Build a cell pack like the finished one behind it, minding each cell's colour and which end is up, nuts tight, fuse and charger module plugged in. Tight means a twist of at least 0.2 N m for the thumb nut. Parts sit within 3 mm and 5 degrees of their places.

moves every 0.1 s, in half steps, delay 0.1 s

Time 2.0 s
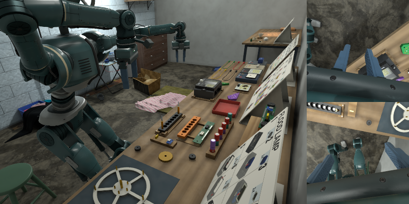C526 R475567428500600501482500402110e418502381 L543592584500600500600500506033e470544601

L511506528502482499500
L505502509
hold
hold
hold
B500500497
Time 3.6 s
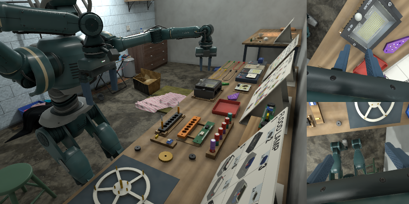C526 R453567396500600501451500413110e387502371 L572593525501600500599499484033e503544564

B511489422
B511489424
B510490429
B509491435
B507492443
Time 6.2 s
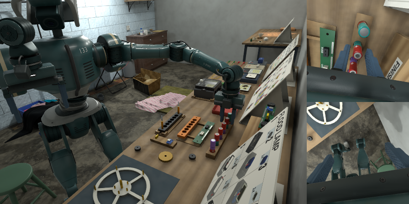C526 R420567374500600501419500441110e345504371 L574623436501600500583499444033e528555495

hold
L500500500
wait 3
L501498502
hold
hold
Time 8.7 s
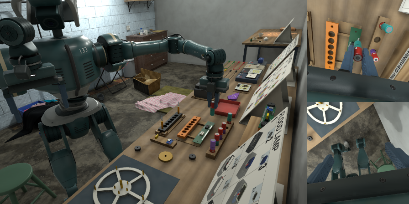C526 R420567374500600501419500441110e345504371 L557607446501600499583498444017e526550515

L406490556
L407492555
L408500556
L413510555
L432528546
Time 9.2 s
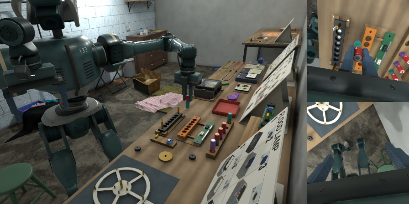C526 R420567374500600501419500441110e345504371 L532605460501600499583498444017e519552535

L457546530
L478554514
L493548504
L498532501
L500514500
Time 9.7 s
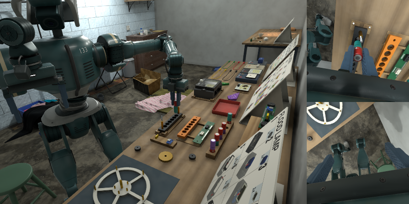C526 R420567374500600501419500441110e345504371 L522615467500600500583499444017e514553542

hold
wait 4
L499500498
hold
hold
hold
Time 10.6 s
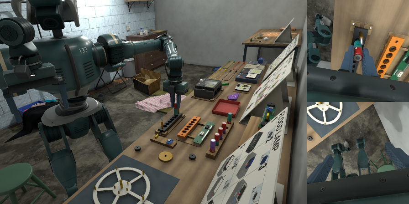C526 R420567374500600501419500441110e345504371 L522617467500600499583499444017e514553542

L503504503
L505510503
L505516503
L501518502
L500520500
L500518500
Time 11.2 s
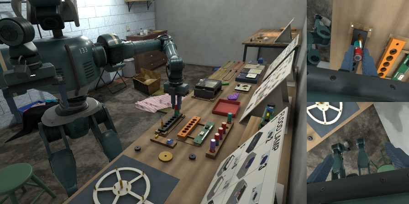C526 R420567374500600501419500441110e345504371 L522620468500600499583500444017e514553542

L500512500
hold
hold
hold
L500502500500500500516
hold
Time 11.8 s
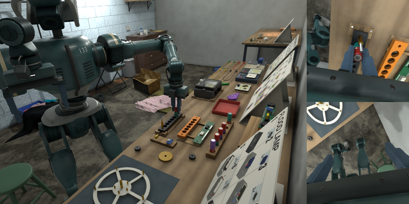C526 R420567374500600501419500441110e345504371 L522622468500600499583499444017e515553541

hold
hold
L500500500
hold
L500490500
L500474500
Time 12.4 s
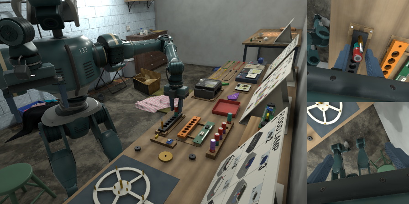C526 R420567374500600501419500441110e345504371 L522623468500600499583499444033e515553541

L508454493
L521440482
L539448463
L558472444
Re498500501 L573492431e539490423
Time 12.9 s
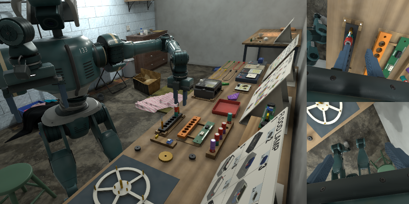C526 R420567374500600501419500441110e345504371 L528611462500600499583499444033e516552539

L577500427
L582496426
L580500427
L580500427
L577502427
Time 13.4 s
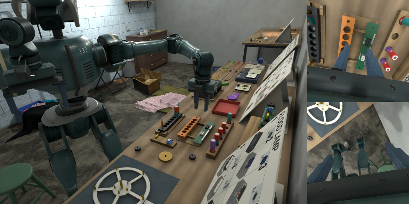C526 R420567374500600501419500441110e345504371 L549610443500600500583500444033e526550517

L573508431
L566522439
L553538454
L533552471
L516558488
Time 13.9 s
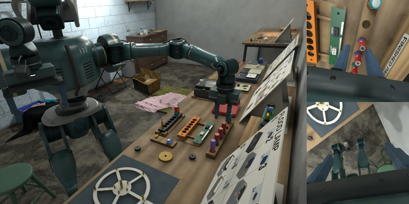C526 R420567374500600501419500441110e345504371 L566615428500600500583500444033e528552494

L507552499
L503534500
L500514500
hold
hold
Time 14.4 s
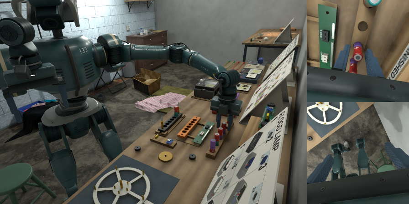C526 R420567374500600501419500441110e345504371 L567624427500600500583499444033e528556490

hold
L500500500500500500467
hold
hold
hold
hold
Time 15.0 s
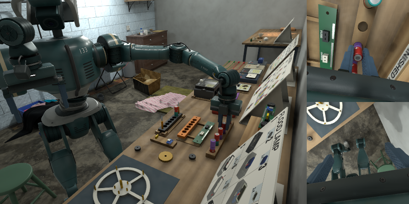C526 R420567374500600501419500441110e345504371 L567624427500600499583499444018e528556490

hold
L500492500
L500474500
L497452503e502474509
L489432509
L470434523
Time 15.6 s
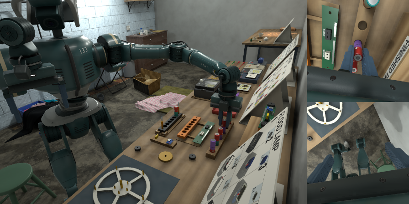C526 R420567374500600501419500441110e345503371 L567619427500600499583499444017e528554491

L443452544501500502500
L422472560
L416482565
L415488567
L416490565501500502500
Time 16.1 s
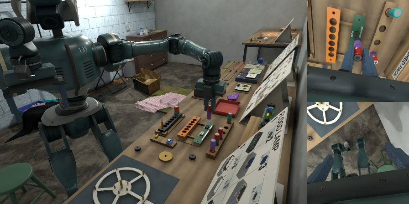C526 R420567374500600501419500441110e345503371 L552607439501600500583499444017e527549510

L416492565
L413492565
L412498564
L415508561
L433526548
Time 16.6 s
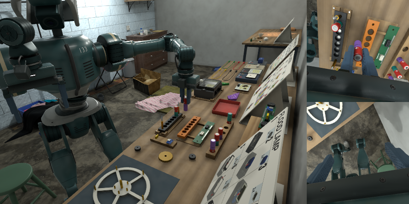C526 R420567374500600501419500441110e345503371 L529605456501600500583499444017e521551530

L458546528
L479556513
L493548504
L498532501
hold
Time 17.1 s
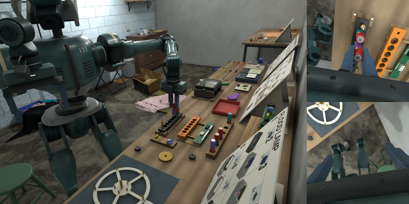C526 R420567374500600501419500441110e345503371 L519616463500600500583500444017e517552537

hold
L500500500
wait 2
L501502502
L501508502
L501516502
L500520500
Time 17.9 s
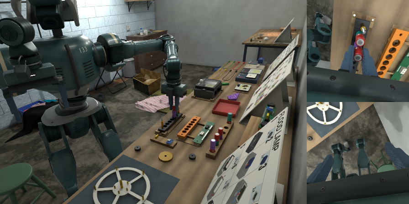C526 R420567374500600501419500441110e345503371 L519618463500600500583500444017e517553537

L500520500
L500514500
hold
hold
L500500500
